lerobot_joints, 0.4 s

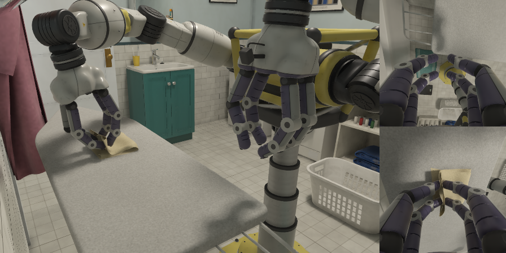R joints 112 -2 -112 51 -52 99 34, 761 10 918, -23 -6 -97, -94 -24 24, 0, tips 29 -14 233, 29 11 233, -29 13 233, -29 -11 232. L joints 143 67 -113 128 -62 95 -14, 468 422 1013, 9 -3 -100, 29 -96 5, 24, tips 29 25 235, 29 -25 234, -29 -25 234, -29 25 234. Torso joints 464. Camera 845 889 1253, -38 -86 -33, -91 40 -1
{"right_j1.pos": 111.5, "right_j2.pos": -2.5, "right_j3.pos": -111.6, "right_j4.pos": 50.5, "right_j5.pos": -52.0, "right_j6.pos": 98.7, "right_j7.pos": 34.4, "right_grip.pos": 0, "right_thumb_x.pos": 29.1, "right_thumb_y.pos": -13.6, "right_thumb_z.pos": 233.1, "right_index_x.pos": 29.5, "right_index_y.pos": 10.7, "right_index_z.pos": 232.8, "right_middle_x.pos": -29.5, "right_middle_y.pos": 13.4, "right_middle_z.pos": 233.2, "right_ring_x.pos": -29.5, "right_ring_y.pos": -11.4, "right_ring_z.pos": 232.2, "left_j1.pos": 143.1, "left_j2.pos": 67.2, "left_j3.pos": -112.6, "left_j4.pos": 127.9, "left_j5.pos": -62.4, "left_j6.pos": 95.0, "left_j7.pos": -14.4, "left_grip.pos": 12, "left_thumb_x.pos": 29.5, "left_thumb_y.pos": 24.9, "left_thumb_z.pos": 234.6, "left_index_x.pos": 29.5, "left_index_y.pos": -24.7, "left_index_z.pos": 234.4, "left_middle_x.pos": -29.5, "left_middle_y.pos": -25.2, "left_middle_z.pos": 234.5, "left_ring_x.pos": -29.5, "left_ring_y.pos": 25.1, "left_ring_z.pos": 234.2, "t1.pos": 464.1}

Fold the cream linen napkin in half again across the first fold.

{"right_j1.pos": 111.5, "right_j2.pos": -2.5, "right_j3.pos": -111.7, "right_j4.pos": 50.5, "right_j5.pos": -52.0, "right_j6.pos": 98.7, "right_j7.pos": 34.3, "right_grip.pos": 0, "right_thumb_x.pos": 29.2, "right_thumb_y.pos": 12.8, "right_thumb_z.pos": 219.4, "right_index_x.pos": 29.5, "right_index_y.pos": -28.2, "right_index_z.pos": 210.9, "right_middle_x.pos": -29.5, "right_middle_y.pos": -25.9, "right_middle_z.pos": 211.1, "right_ring_x.pos": -29.5, "right_ring_y.pos": 26.6, "right_ring_z.pos": 211.2, "left_j1.pos": 143.1, "left_j2.pos": 67.2, "left_j3.pos": -112.6, "left_j4.pos": 127.9, "left_j5.pos": -62.4, "left_j6.pos": 95.0, "left_j7.pos": -14.4, "left_grip.pos": 12, "left_thumb_x.pos": 29.5, "left_thumb_y.pos": 24.7, "left_thumb_z.pos": 234.8, "left_index_x.pos": 29.5, "left_index_y.pos": -25.0, "left_index_z.pos": 234.5, "left_middle_x.pos": -29.5, "left_middle_y.pos": -25.3, "left_middle_z.pos": 234.4, "left_ring_x.pos": -29.5, "left_ring_y.pos": 25.8, "left_ring_z.pos": 234.1, "t1.pos": 464.1}
